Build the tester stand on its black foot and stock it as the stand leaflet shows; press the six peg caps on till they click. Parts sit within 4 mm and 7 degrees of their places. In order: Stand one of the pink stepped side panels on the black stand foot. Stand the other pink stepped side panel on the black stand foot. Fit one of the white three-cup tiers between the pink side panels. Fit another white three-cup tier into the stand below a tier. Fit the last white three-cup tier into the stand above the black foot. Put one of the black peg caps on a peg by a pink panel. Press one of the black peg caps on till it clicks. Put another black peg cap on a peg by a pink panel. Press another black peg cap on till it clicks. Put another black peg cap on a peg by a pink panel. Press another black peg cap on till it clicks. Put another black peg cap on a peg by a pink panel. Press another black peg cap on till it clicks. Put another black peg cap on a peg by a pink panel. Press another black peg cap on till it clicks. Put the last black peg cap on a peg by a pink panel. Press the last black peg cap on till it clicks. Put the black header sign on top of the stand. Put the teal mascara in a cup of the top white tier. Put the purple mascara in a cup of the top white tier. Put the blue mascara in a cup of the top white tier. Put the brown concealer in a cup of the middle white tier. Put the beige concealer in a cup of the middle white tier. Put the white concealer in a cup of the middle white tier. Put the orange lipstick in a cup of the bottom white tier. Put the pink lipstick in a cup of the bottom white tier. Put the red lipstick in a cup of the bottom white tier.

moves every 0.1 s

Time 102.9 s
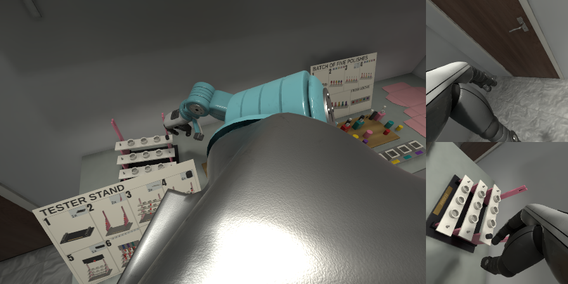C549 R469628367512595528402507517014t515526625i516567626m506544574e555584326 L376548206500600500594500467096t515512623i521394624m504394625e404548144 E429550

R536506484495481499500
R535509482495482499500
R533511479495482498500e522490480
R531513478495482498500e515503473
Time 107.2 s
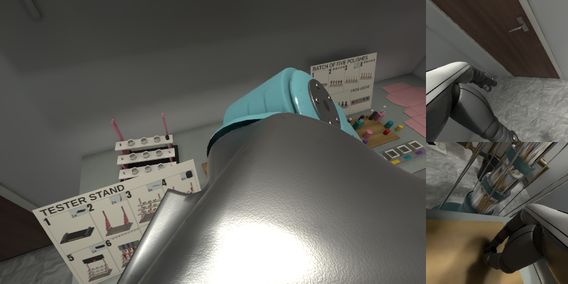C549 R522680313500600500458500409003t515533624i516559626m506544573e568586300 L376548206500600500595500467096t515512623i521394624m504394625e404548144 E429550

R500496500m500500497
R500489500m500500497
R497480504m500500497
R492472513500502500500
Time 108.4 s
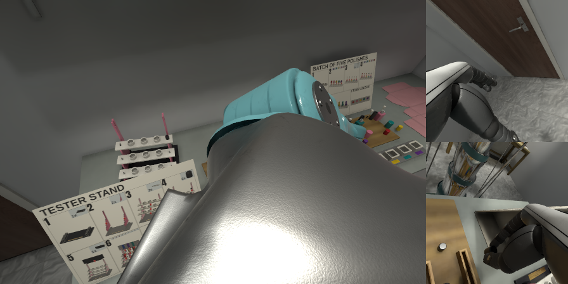C549 R501650342500600500443500418003t515533624i516558625m507544564e562582320 L376548206500600500595500467096t515512623i521394624m504394625e404548144 E429550

R457483532500508500500
R453487528500508500500
R449494524500508500500
R447503519501508500500
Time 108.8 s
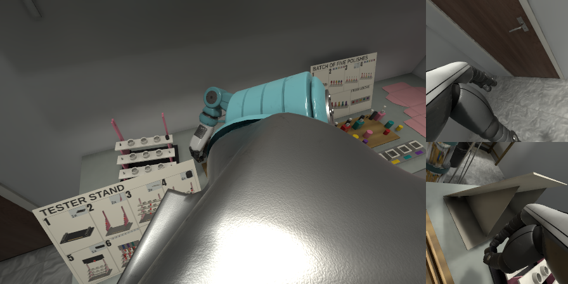C549 R482645354501600499434500425003t515533624i516558625m507545563e548584331 L376548206500600500595500467096t515512623i521394624m504394625e404548144 E429550

R447507516501508500500
R447508515501507501500
R449509519500506501500
R453512526500506501500
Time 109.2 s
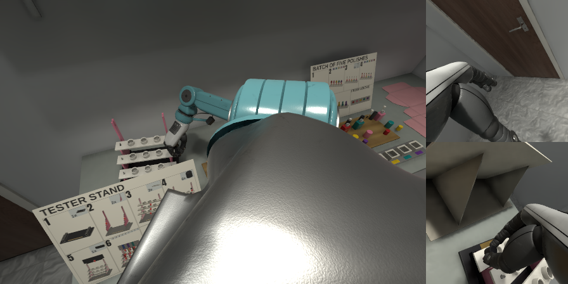C549 R460648362501600499427500432003t515533624i516558625m507545563e529588338 L376548206500600500595500467096t515512623i521394624m504394625e404548144 E429550

R464513528501505501500
R480511523
R492507514
R498503506
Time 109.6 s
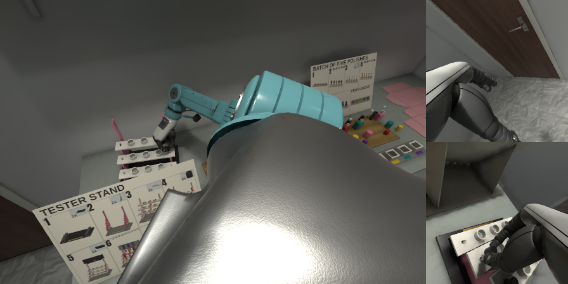C549 R450653371500600499424500435003t515533624i516558625m507545563e513587341 L376548206500600500595500467096t515512623i521394624m504394625e404548144 E429550

hold
hold
hold
R501503501
R501506503
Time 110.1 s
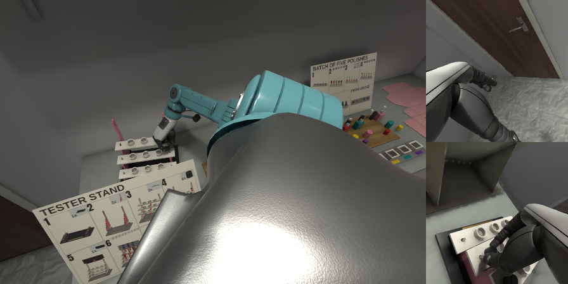C549 R450653372500600500424500435003t515533624i516558625m507545563e512587341 L376548206500600500595500467096t515512623i521394624m504394625e404548144 E429550

R501506502
R501505501
R501505500
R500506500t502511497i501491497
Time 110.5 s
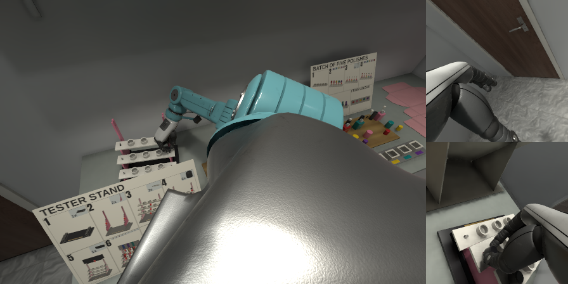C549 R450656372500600500424500435003t515533624i516558625m507545563e511588340 L376548206500600500595500467096t515512623i521394624m504394625e404548144 E429550

R500507500
R499507500
R500505500
hold
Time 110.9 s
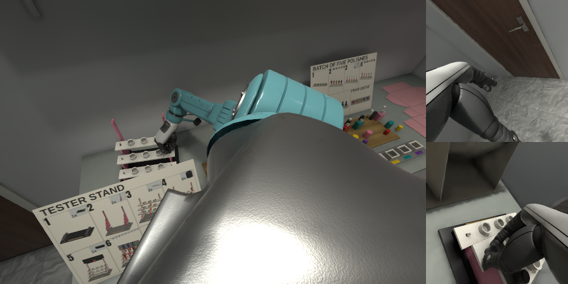C549 R450658372500600500424500435003t515534624i516559625m507545563e509588340 L376548206500600500595500467096t515512623i521394624m504394625e404548144 E429550

hold
Rt501505499i501495499
Rt500499500i500499500
Ri500501500
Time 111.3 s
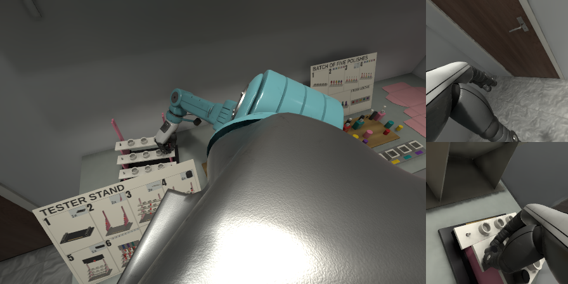C549 R450658372500600500424500435005t515533625i516560626m507545563e509588340 L376548206500600500595500467096t515512623i521394624m504394625e404548144 E429550

Rt500498500i500501500
Rt500498500i499502500
Rt500497500i499503500
Rt500495500i499507500m500499504
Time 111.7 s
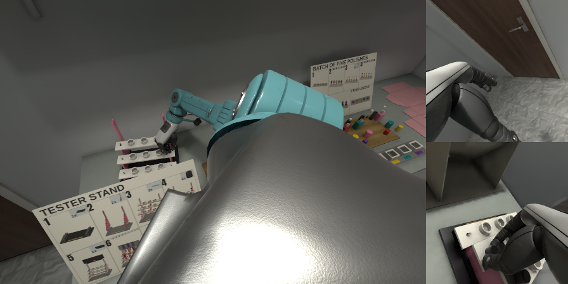C549 R450658372500600500424500435008t515530625i515562626m507545563e509588340 L376548206500600500595500467096t515512623i521394624m504394625e404548144 E429550

Ri500505500
Rm500499508
Rm500500505
Rm500500504
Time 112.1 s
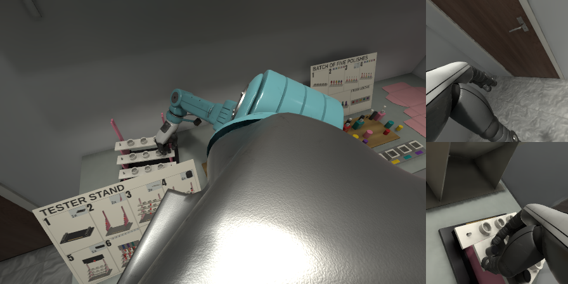C549 R450658372500600500424500435014t515527624i515567626m507544570e509588340 L376548206500600500595500467096t515512623i521394624m504394625e404548144 E429550

Rm500500502
R500497500m500500502
R500492500m499500502
R500489500m499500502
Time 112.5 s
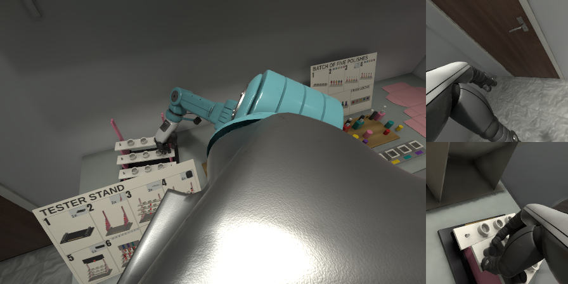C549 R450656372500600500424500435014t515526625i515567626m506544572e510588340 L376548206500600500595500467096t515512623i521394624m504394625e404548144 E429550

R499488499m500500502
R494490495
R488495491m500500501
R487501490
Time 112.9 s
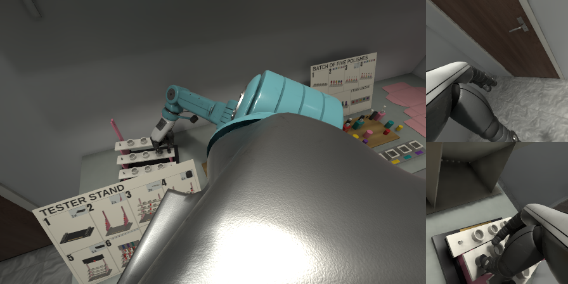C549 R447653370500600500424500435014t515526625i515567626m506544574e512588340 L376548206500600500595500467096t515512623i521394624m504394625e404548144 E429550

R491504493
R496506497
R499507499
R501508500
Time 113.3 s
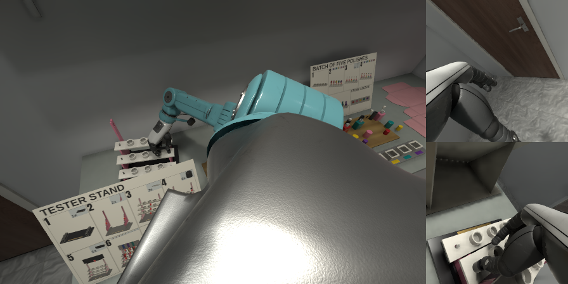C549 R445655369500600500424500435013t516527624i515567626m506544574e509589340 L376548206500600500595500467096t515512623i521394624m504394625e403548144 E429550

R501510500
R501510500
hold
R502510499t499498501
hold
Rt499497501
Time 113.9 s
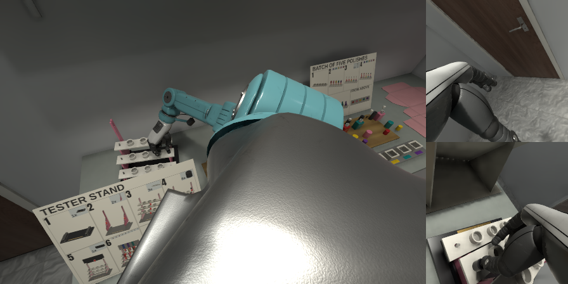C549 R445655370500600501424501435013t516528624i515567626m506544574e509589340 L376548206500600500595500467096t515512623i521394624m504394625e403548144 E429550

R502509499t498497501
R502502499
R503494499t498497501
R511485498499499501500
